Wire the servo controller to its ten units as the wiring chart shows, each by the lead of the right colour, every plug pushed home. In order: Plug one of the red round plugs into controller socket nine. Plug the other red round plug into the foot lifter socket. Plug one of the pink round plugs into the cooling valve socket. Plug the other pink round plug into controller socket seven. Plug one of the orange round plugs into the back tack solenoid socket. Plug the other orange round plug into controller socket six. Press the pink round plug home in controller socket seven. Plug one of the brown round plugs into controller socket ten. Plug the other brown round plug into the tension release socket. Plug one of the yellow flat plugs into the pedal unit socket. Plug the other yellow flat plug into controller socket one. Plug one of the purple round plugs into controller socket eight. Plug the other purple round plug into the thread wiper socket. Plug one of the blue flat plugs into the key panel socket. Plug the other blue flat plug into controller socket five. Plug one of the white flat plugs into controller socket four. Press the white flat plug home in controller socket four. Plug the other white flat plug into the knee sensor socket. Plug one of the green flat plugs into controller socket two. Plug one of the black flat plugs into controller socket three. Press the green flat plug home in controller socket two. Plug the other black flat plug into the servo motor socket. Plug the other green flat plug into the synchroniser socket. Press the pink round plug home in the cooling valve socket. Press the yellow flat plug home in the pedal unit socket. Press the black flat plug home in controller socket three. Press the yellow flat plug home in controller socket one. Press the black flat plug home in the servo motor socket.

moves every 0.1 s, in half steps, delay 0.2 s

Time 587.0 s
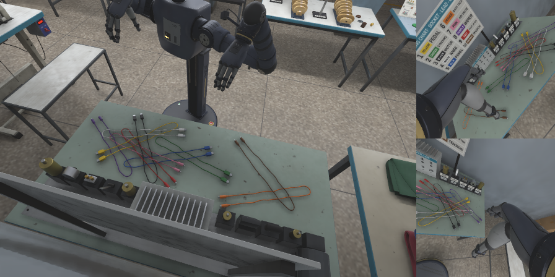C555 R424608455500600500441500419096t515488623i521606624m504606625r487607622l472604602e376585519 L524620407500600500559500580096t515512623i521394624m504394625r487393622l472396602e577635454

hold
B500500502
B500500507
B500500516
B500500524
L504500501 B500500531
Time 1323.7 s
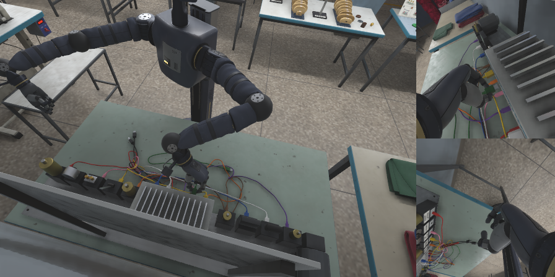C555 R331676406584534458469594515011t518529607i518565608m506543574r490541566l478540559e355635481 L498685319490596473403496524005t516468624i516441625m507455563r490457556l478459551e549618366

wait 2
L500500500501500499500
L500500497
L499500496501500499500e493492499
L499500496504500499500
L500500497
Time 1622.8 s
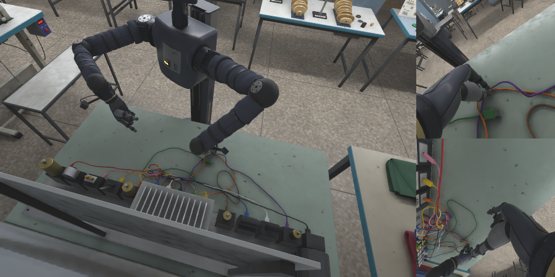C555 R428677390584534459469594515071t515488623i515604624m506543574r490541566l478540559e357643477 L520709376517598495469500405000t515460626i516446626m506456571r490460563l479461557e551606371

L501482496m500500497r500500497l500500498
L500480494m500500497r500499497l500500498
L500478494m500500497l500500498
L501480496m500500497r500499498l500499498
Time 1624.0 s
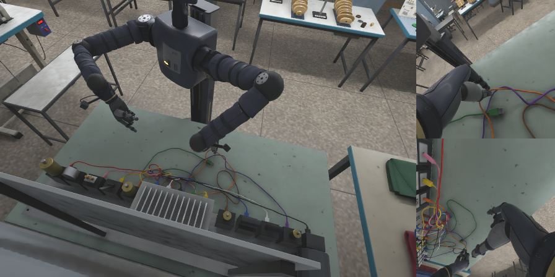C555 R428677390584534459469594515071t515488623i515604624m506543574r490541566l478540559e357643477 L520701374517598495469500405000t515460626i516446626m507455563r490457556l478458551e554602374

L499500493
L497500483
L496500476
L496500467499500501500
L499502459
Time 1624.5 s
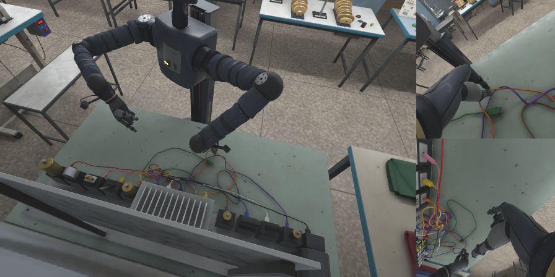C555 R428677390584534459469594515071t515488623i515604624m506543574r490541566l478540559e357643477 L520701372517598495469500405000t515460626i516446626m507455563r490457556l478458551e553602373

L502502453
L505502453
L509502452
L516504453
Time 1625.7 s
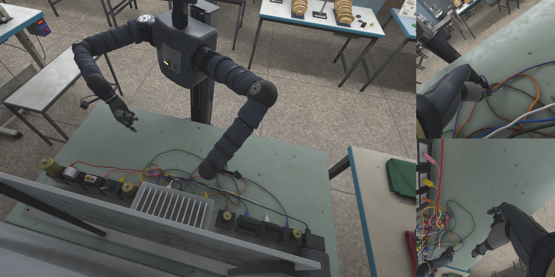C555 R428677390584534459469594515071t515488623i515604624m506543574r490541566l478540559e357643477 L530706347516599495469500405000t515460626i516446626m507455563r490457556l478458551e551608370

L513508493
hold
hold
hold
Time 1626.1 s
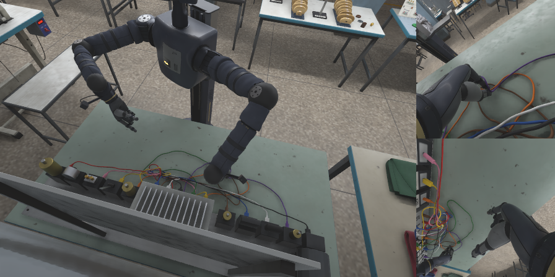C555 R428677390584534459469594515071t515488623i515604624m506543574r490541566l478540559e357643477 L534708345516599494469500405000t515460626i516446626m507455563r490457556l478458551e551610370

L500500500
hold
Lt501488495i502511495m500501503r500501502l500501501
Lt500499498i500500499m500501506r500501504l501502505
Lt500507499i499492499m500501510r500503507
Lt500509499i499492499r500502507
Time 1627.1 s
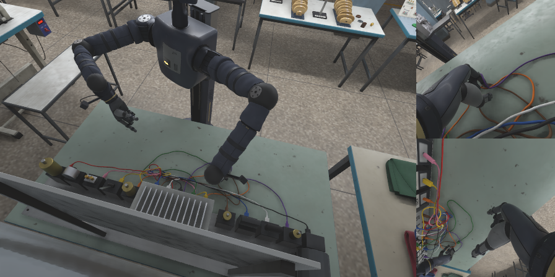C555 R428677390584534459469594515071t515488623i515604624m506543574r490541566l478540559e357643477 L534708345516598494469500405008t515470624i515437625m507456574r490460565l478460557e551610370

L497496500l500500502
L496494501
Ll500501501
hold
hold
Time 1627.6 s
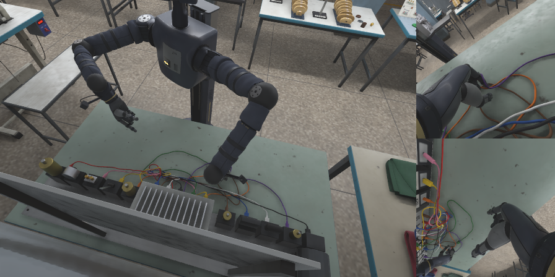C555 R428677390584534459469594515071t515488623i515604624m506543574r490541566l478540559e357643477 L534708345516598494469500405007t515469624i515438625m507456574r490460566l478461559e551609370

L497494500
L496488501500502500500
L493480504
L491474506500502500500
L490470510501504501500
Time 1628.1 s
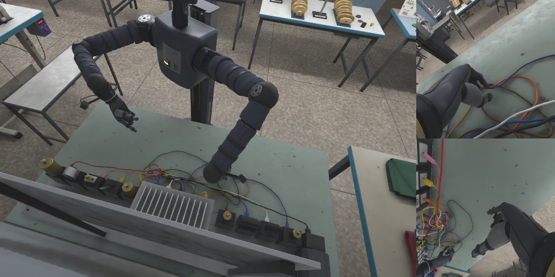C555 R428677390584534459469594515071t515488623i515604624m506543574r490541566l478540559e357643477 L533705346516598494468500405007t515469624i515438625m507456574r490460566l478461559e551608370

L490468515503506500500
L490470524501508499500
L489476531500510500500
L488482537500512500500e514490514
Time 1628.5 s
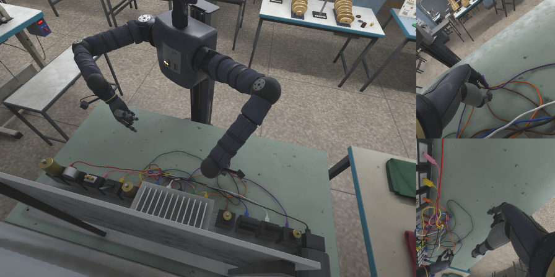C555 R428677390584534459469594515071t515488623i515604624m506543574r490541566l478540559e357643477 L531699349516599494464500407007t515469624i515438625m507456574r490460566l478461559e553604373

L488486537500512500500
L491490534500510500500
L493492527500508500500
L494494520500506500500
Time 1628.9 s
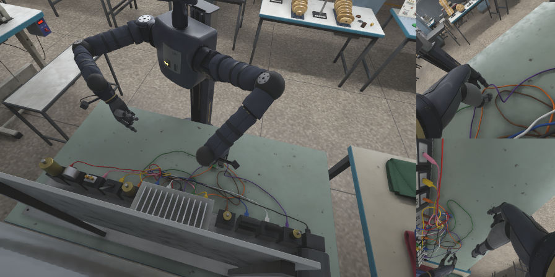C555 R428677390584534459469594515071t515488623i515604624m506543574r490541566l478540559e357643477 L528696356515599492456500410007t515469624i515438625m507456574r490460566l478461559e556602376

L497496514501504499500
hold
L500500503500502500500
L500500500
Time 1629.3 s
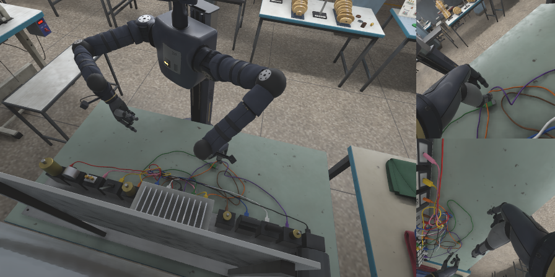C555 R428677390584534459469594515071t515488623i515604624m506543574r490541566l478540559e357643476 L527695359515599492453500412007t515469624i515438625m507456574r490460566l478461559e556601376

hold
hold
L501502501500496500500
L500506503500494500500
L500512506500492500500
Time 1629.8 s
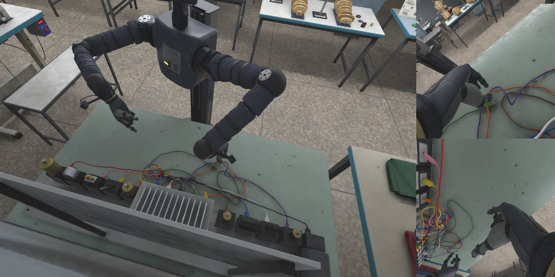C555 R428677390584534459469594515071t515488623i515604624m506543574r490541566l478540559e357643476 L528695360515599492453500412007t515469624i515438625m507456574r490460566l478461559e556601376

L501516507500490500500
L503518509500486500500
L501522510500484500500
L501524510500484500500
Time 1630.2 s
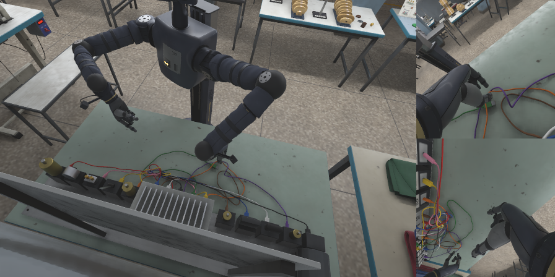C555 R428677390584534459469594515071t515488623i515604624m506543574r490541566l478540559e357643476 L528698361516599493460500408007t515469624i515438625m507456574r490460566l478461559e557603376

L500522508500484500500
L501522507500488500500
L501524507500492500500
L501524504
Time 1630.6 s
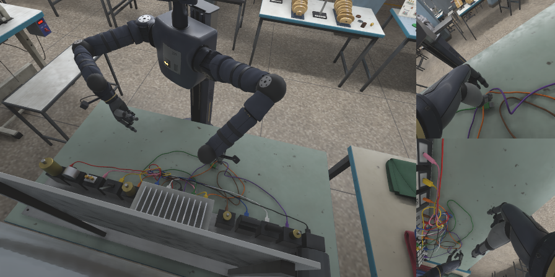C555 R428677390584534459469594515071t515488623i515604624m506543574r490541566l478540559e357643476 L528703363517598495471500404007t515469624i515438625m507456574r490460566l478461559e558606375

L501522501
L500520500
L499516501
L499512501
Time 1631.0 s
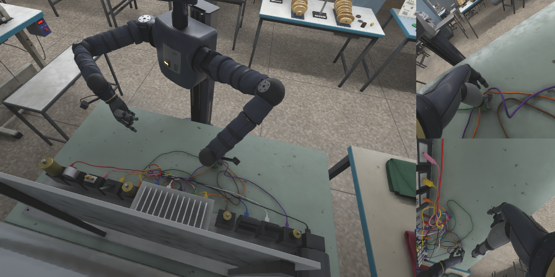C555 R428677390584534459469594515071t515488623i515604624m506543574r490541566l478540559e357643476 L528708363517598496472500404007t515469624i515438625m507456574r490460566l478461559e557608373

L500508500
L501504501
hold
hold
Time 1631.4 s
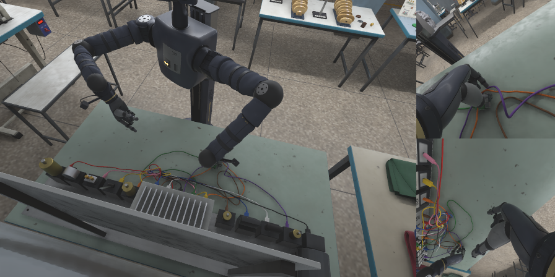C555 R428677390584534459469594515071t515488623i515604624m506543574r490541566l478540559e357643476 L528710363517598495472500404007t515469624i515438625m507456574r490460566l478461559e556609373

hold
L500502500t500496500i500505500
hold
L501502499t500496500i500505500
Lt500496500i501505500
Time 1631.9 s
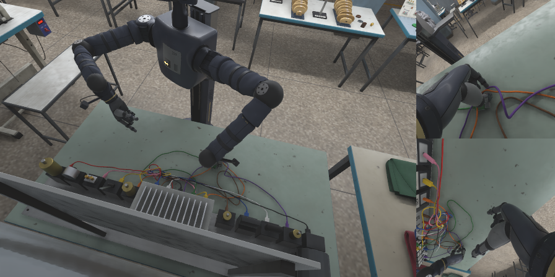C555 R428677390584534459469594515071t515488623i515604624m506543574r490541566l478540559e357643476 L528710364517598495472500404002t515466624i516441626m507456574r490460566l478461559e556609373

Lt500496500i501505500
Lt500496500i501505500
Lt500496500i500505499
Lt500495500i501506499
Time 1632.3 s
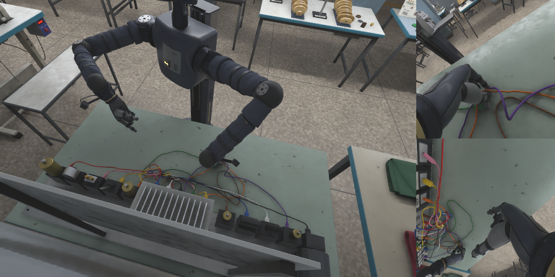C555 R428677390584534459469594515071t515488623i515604624m506543574r490541566l478540559e357643476 L528710363517598495472500404000t515462625i517446626m507456574r490460566l478461559e556610373

Lt500494500i501506498
Lt500493499
Lt500494498
Lt501487496i502511496m500500498r500499498l501500499
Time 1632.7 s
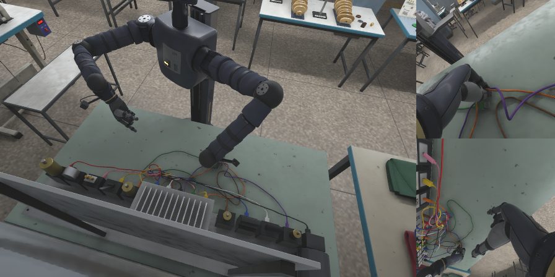C555 R428677390584534459469594515071t515488623i515604624m506543574r490541566l478540559e357643476 L528710363517598495472500404000t515461626i517448626m507456574r490460566l478461559e556609373

Lt501482494i503516494m500500497r500500497l501500497
L499498501t501480493i503517493m500500497r500500497
L499492501m500500497r500500497l501500497
L497486500m500500497r500500497
L494482500t501486495i502513495m500500497r500500497l500499498
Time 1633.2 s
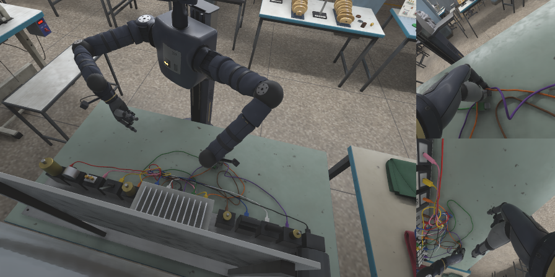C555 R428677390584534459469594515071t515488623i515604624m506543574r490541566l478540559e357643476 L528710364517598495472500404000t515460625i517449625m507456571r490460563l479461557e556609373

L493476501t501490497i502509497m500500497r500500497l500500498
L492470500m500500497l500499498
L493468499m500500497r500499498
L494468497l500499499
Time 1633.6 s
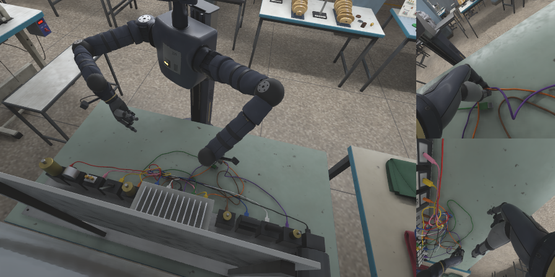C555 R428677390584534459469594515071t515488623i515604624m506543574r490541566l478540559e357643476 L527706364517598495472500404000t515460625i517449626m507456567r490460560l479460554e557607374

L494470494r500498499
L496472493
L499472490
L500474489
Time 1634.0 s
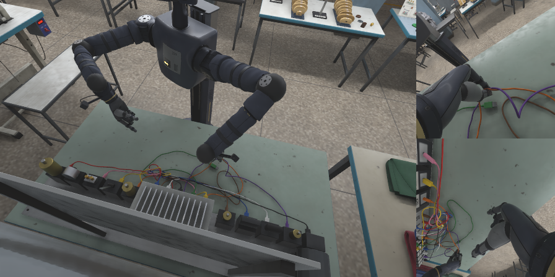C555 R428677390584534459469594515071t515488623i515604624m506543574r490541566l478540559e357643477 L526699363517598495472500404000t516460626i518449626m507456565r490459558l479459553e557604376

L500476489
L500480492
L500484494
L501490496
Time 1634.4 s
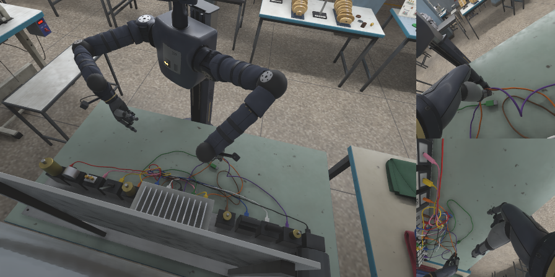C555 R428677390584534459469594515071t515488623i515604624m506543574r490541566l478540559e357643477 L526694360517598495472500404000t516460626i518449626m507456565r490458558l479459552e557601377

hold
hold
hold
hold
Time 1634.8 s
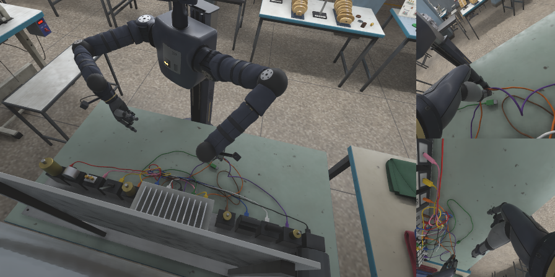C555 R428677390584534459469594515071t515488623i515604624m506543574r490541566l478540559e357643476 L526692359517598495472500404000t516460626i518449626m507456565r490458558l479459552e557601377

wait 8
R503500500499496501500t500507501i500492501
R504500499496492504500t500511501i500488501
R506502497493488507500t500514500i500489500
R510502496491484511500t500512500i500493499
R513502496489480514500t499513500i499491499
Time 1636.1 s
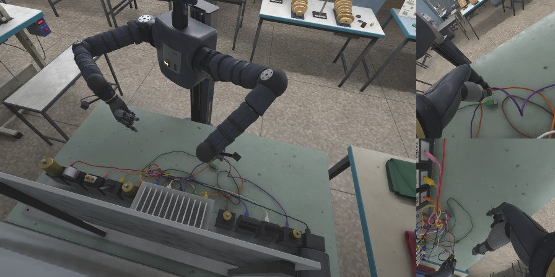C555 R429677390585535461467594512056t516497624i515593627m506543574r490541566l478540559e358643476 L526692359517598495472500404000t516460626i518449626m507456565r490458558l479459552e557601377

R514500494487478515500t499514500i499488500
R516502493487476515500t500512500i500488500
R517502492487476515500t500510500i500488500
R517502494487476515500t500509500i500488500
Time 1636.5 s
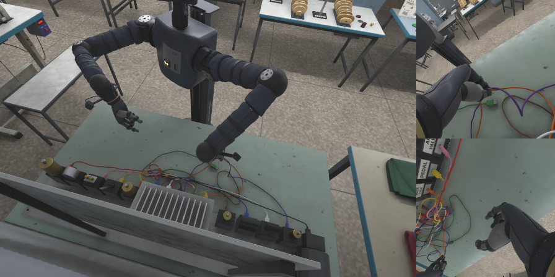C555 R432677390587541471457590498033t515514624i515581625m506543574r490541566l478540559e360641472 L526692359517598495472500404000t516460626i518449626m507456565r490458558l479459552e557601377

R516500496486476514500t500508500i500488500
R517500494484476515500t500509500i500494500
R520502494486476517500t500503500i500495500
R518502493487476515500t500503500i500498500
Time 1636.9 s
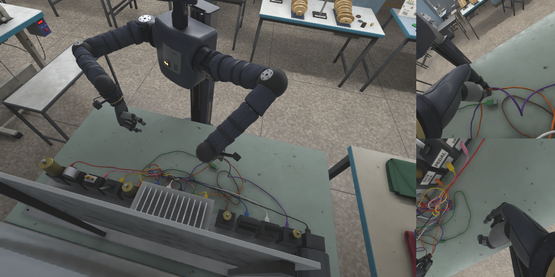C555 R435678389586548483449584481015t515525624i515566626m506543574r490541566l478540559e362640468 L526692359517598495472500404000t516460626i518449626m507456565r490458558l479459552e557601377

R517502494487476515500t501503499i501494499
R517502494487476515500t501511497i502488496m500500497r500500498l501500498
R518502496486476514500t500501500i500501500m500501500r500499500l501499500
R517502494486476514500i499505501m500500501r500500501
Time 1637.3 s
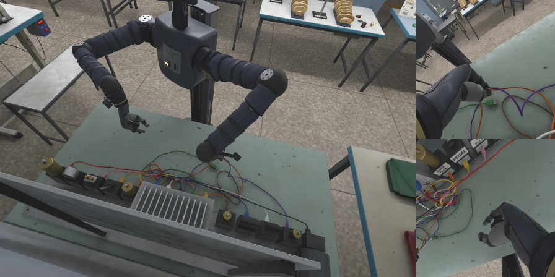C555 R439679388582557493444575463007t515530624i516561625m506543574r490541566l478540559e365638464 L526692359517598495472500404000t516460626i518449626m507456565r490458558l479459552e557601377

R518502496486476517500l500500501
R518502496486476517500
R518504496487476515500
R518504493487476515500
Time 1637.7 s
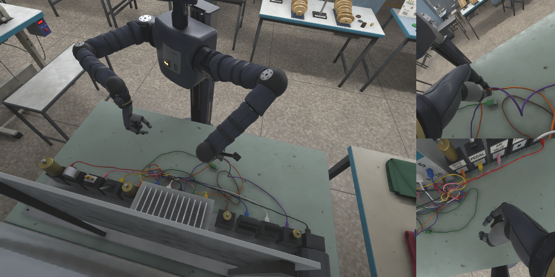C555 R442680387575566500445563446007t515530624i515562625m506543575r490540566l479539559e367636461 L526692359517598495472500404000t516460626i518449626m507456565r490458558l479459552e557601377

R518504493487476515500
R521506493486476514500
R521506493486476514500
R523508494486476517500
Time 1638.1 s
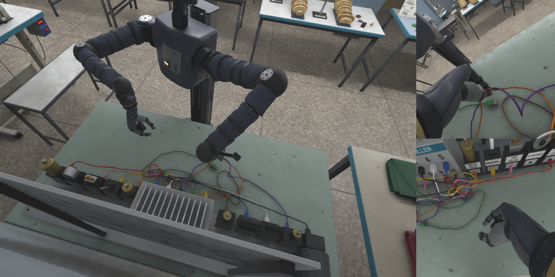C555 R446681386566574507450551431008t515530624i515563625m506543575r490540566l479539559e370635458 L526692359517598495472500404000t516460626i518449626m507456565r490458558l479459552e557601377

R524510496486476517500
R527514496487476515500
R528516495486476514500
R530518493486476514500
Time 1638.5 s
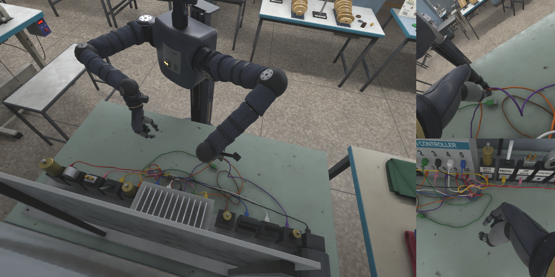C555 R451684384556583510458538417008t515530624i515563625m506543575r490540566l479539559e374634454 L526692359517598495472500404000t516460626i518449626m507456565r490458558l479459552e557601377

R530518493487476515500
R531518492487476515500
R530518493487476515500
R531522492484476515500
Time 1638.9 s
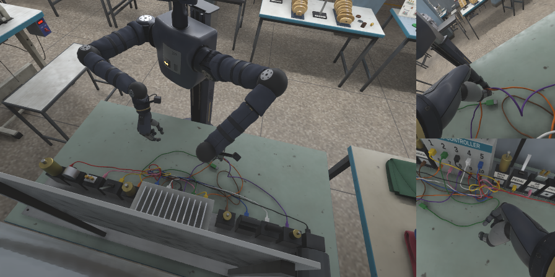C555 R457688383544589511471526408008t515530624i515563625m506543575r490540566l479539559e379634450 L526692359517598495472500404000t516460626i518449626m507456565r490458558l479459552e557601377

R531522492484476515500e523514483
R531520495487476515500e523528486 Le504502501
R531518495487476515500e524538487
R530522493486476514500e526540489 L500498500
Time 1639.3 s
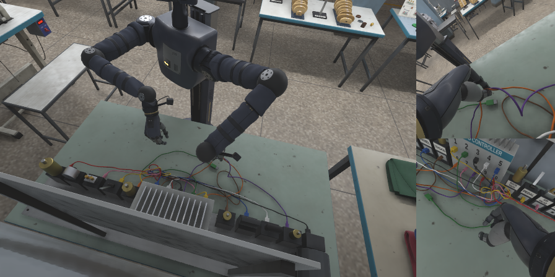C555 R463693381532595508486513402008t515530624i515563625m506543575r490540566l479539559e384637446 L526692359517598495472500404000t516460626i518449626m507456565r490458558l479459552e558602377

R531532495486478514500e523548492
R525536494489482511500e523552494
R518540496491486508500e520554500
R510536499e513548504
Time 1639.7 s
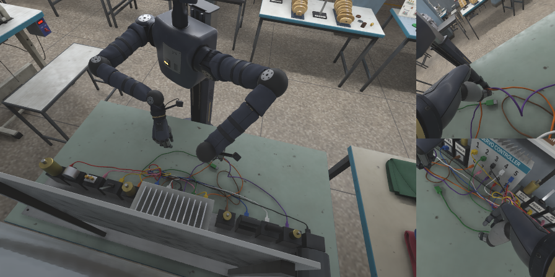C555 R469698380520598503502503400008t515530624i515563625m506543575r490540566l479539559e389647444 L526692359517598495472500404000t516460626i518449626m507456565r490458558l479459552e558601377

R507530501499498501500e508538506
R503516503e504522504
R501504501
hold
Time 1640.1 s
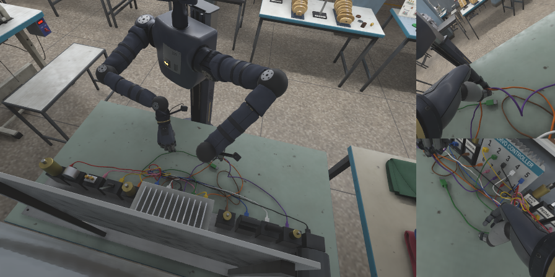C555 R471705379517598502507500400008t515530624i515563625m506543575r490540566l479539559e391654445 L526692359517598495472500404000t516460626i518449626m507456565r490458558l479459552e558601377

hold
R500502500
R500504500e503516503
R500508500e504524507
R500508500e504526507
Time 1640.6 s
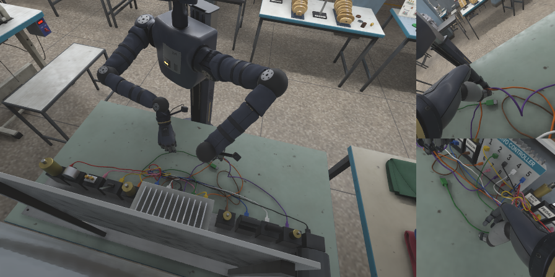C555 R471706379517598502507500400008t515530624i515563625m506543575r490540566l479539559e392656445 L526692359517598495472500404000t516460626i518449626m507456565r490458558l479459552e558601377

R500508500e503520506
R500510500
R499508499
R500508500
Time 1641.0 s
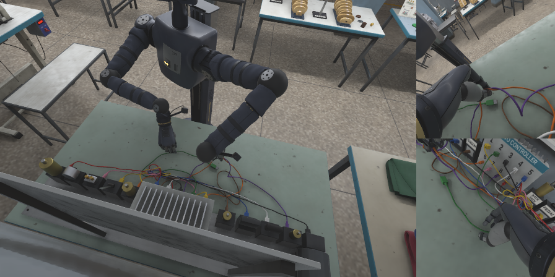C555 R471708379517598502507500400008t515530624i515563625m506543575r490540566l479539559e392660446 L526692359517598495472500404000t516460626i518449626m507456565r490458558l479459552e558601377

R500508500
R500508500
R500508500
R500508500
